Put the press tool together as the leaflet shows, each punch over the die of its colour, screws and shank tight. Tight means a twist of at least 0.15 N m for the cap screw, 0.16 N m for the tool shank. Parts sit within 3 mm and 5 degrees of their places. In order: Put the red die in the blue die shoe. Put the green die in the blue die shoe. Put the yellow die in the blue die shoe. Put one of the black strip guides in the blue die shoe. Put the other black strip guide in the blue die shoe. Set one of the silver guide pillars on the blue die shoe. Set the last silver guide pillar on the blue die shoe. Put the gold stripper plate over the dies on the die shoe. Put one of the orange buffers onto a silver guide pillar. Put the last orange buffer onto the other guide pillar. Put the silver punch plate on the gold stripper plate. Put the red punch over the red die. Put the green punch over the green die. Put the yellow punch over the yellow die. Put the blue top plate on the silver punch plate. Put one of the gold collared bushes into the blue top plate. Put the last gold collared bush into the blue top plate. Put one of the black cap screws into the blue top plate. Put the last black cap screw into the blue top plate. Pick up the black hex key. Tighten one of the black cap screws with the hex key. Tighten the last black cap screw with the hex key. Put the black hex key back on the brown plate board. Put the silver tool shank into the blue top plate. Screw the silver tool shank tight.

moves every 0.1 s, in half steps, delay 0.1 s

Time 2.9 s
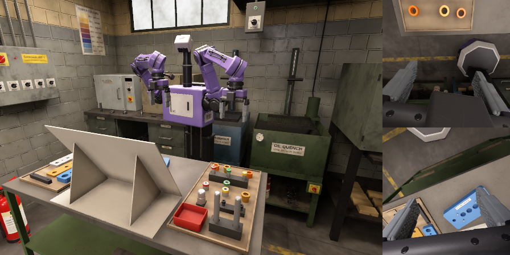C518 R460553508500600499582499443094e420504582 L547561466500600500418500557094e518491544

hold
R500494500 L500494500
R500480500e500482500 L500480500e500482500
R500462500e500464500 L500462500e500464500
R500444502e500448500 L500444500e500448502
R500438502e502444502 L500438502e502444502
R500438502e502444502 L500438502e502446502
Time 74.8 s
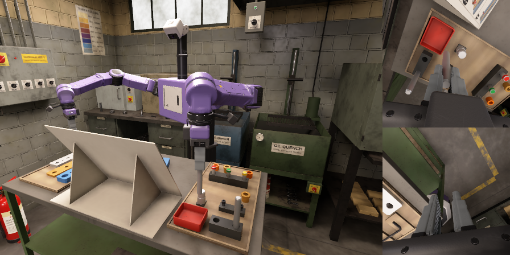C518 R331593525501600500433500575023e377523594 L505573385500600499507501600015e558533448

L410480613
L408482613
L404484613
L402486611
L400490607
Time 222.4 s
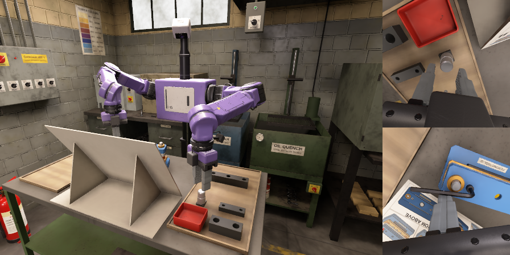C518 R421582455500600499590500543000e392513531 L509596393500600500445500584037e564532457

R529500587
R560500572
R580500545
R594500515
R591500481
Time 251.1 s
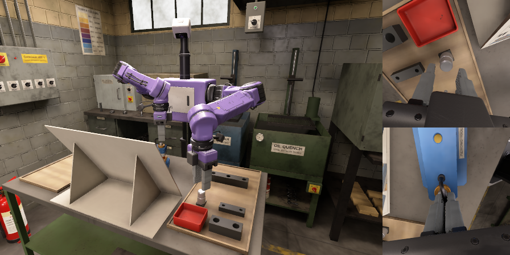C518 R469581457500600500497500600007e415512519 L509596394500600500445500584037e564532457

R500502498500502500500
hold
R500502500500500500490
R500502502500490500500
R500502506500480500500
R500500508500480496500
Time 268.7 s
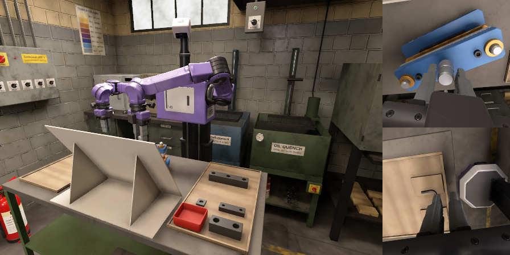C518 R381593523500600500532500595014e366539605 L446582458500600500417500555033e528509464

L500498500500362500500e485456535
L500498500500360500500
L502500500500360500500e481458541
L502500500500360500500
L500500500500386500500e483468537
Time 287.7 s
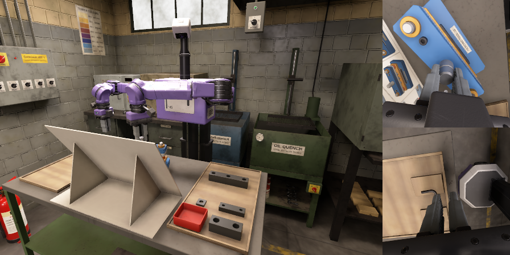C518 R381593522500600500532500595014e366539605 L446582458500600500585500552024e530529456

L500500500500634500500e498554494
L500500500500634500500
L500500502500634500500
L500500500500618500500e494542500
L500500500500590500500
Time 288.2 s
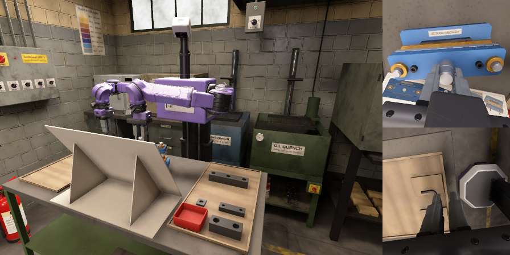C518 R381593523500600500532500595014e366538605 L446582458500600500590500457024e529539455

L500500500500564500500
L500500500500550500500
L500500502500546500500
L500500502500544500500
L500500502500544500500e496520502
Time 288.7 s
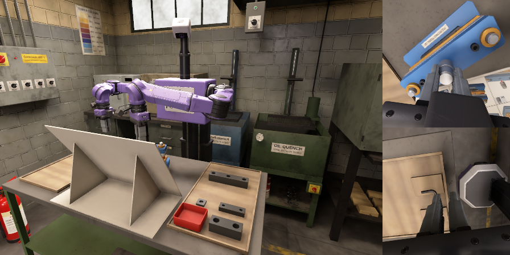C518 R381593522500600500532500595014e366539605 L446582458500600500557500418024e528544455

L500500500500546500500
L500500500500548500500
L500500500500548500500
L502500500500546500500
L502500500500544500500
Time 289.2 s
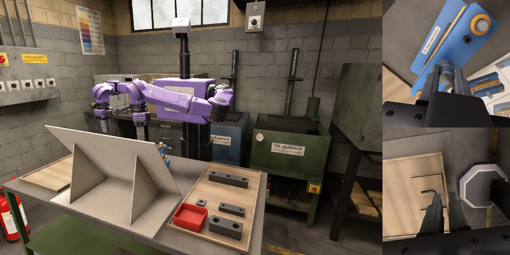C518 R381593523500600500532500595014e366539605 L446582458500600500528500404025e527548456

L500500500500544500500e494522504
L500500500500544500500
L500500500500546500500
L500500500500548500500
L502500500500540500500
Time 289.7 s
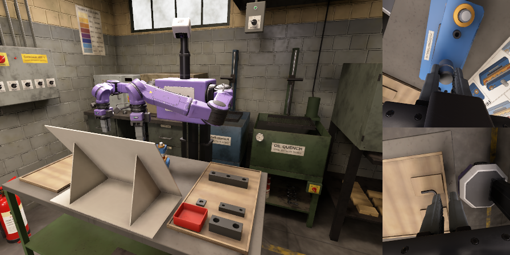C518 R381593523500600500532500595014e366539605 L446582458500600500496500400025e527551456

hold
hold
L500500500
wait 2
L500500500500502500540
L500500500500502500540
L500500500500502500540
L500500500500500500540
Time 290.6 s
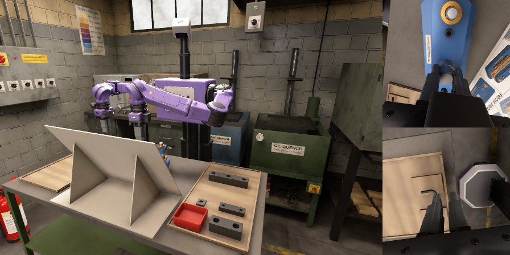C518 R381593523500600500532500595014e366539605 L446582458500600500479500402024e526553457

L500500500500500500540
L500500500500500500539
hold
hold
L500506500500496500500
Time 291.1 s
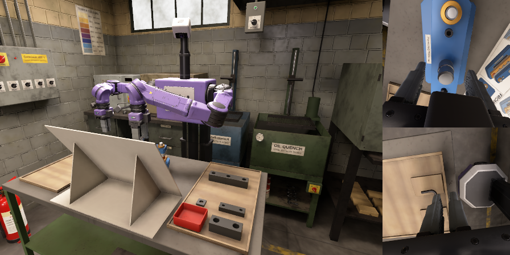C518 R381593523500600500532500595014e366539605 L446582458500600500479500402068e526553457

L500518500500486500500
L502530500500482500500
L502538500500482500500e502530504
L502540500e504530504
L500536500e500532506
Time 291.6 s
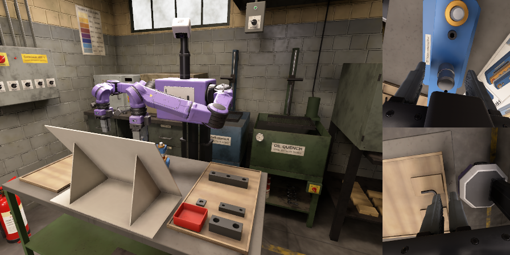C518 R381593523500600500532500595014e366539605 L446586458500600500487500401068e527555457

L500526500e502520504
hold
L500504500
hold
hold
L500500500500498500460
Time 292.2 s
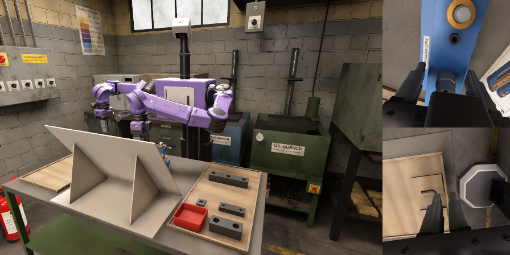C518 R381593523500600500532500595014e366539605 L446592458500600500489500401068e527559458

L500500500500500500460
L500500500500500500460
L500500500500500500490
L500500500500498500490
L500500500500496500490
L500500500500494500500
L500500500500492500500
L500500500500492500500
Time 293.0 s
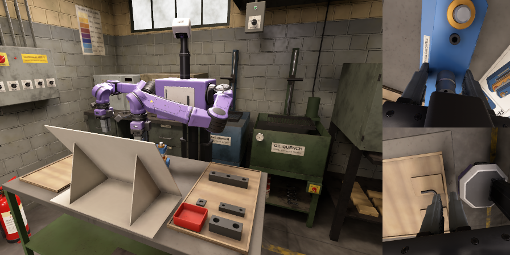C518 R381593523500600500532500595014e366539605 L446592458500600500490500400056e527559458

hold
hold
hold
L500500500500496500512
hold
hold
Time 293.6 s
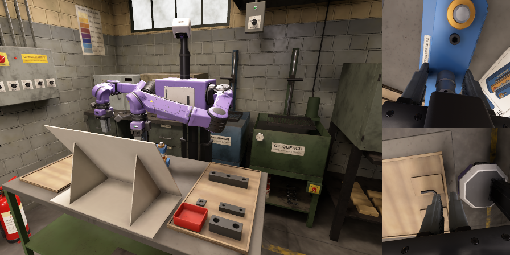C518 R381593523500600500532500595014e366539605 L446592458500600500492500400056e527559457

hold
L502490500
L502474500
L502448500
L502422502
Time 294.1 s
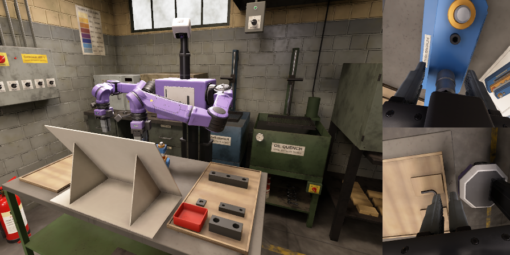C518 R381593522500600500532500595014e366539605 L446590458500600500494500400068e527557457

L516404511e506434490
L537402525e528428487
L561416542e548436488
L576436553
L576466553
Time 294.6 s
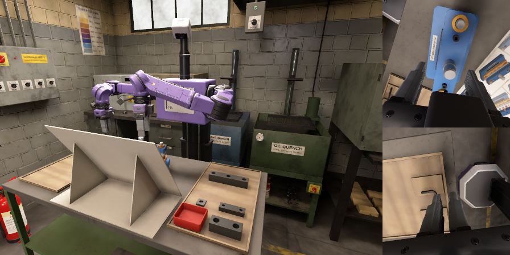C518 R381593523500600500532500595014e366540605 L451572461500600499494499400068e531544455

L563498542
L539516527
L520516513
L506508504
hold
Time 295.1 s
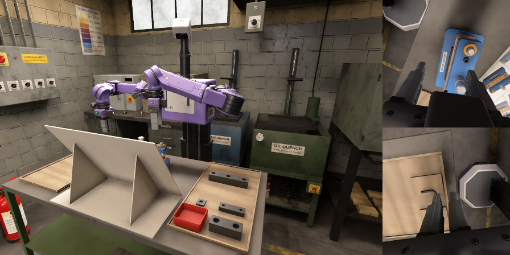C518 R381593523500600500532500595014e366540605 L463570469500600499494499400068e541541454

hold
hold
hold
hold
hold
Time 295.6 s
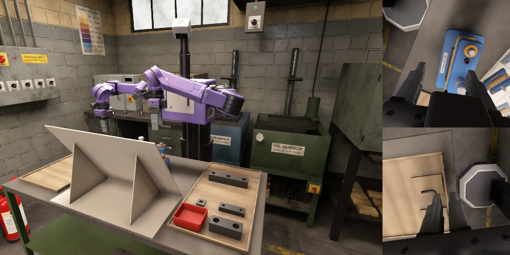C518 R381593523500600500532500595014e366540605 L463570469500600500494500400068e541541454

hold
hold
hold
hold
hold
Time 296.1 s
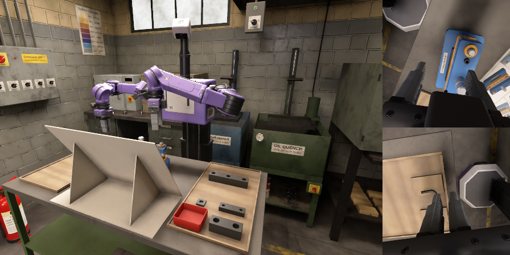C518 R381593523500600500532500595014e366540605 L463570469500600500494500400068e541541454

done
